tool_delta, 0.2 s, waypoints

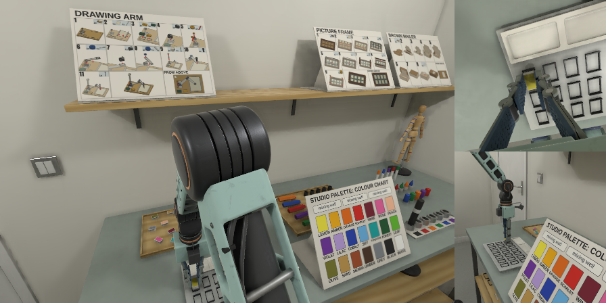R -106 623 434, -1 100 0, 94 1 33, 18. Base. Camera 667, 0 39 92, 100 0 0

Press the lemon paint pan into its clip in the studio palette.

R501499492500500500490
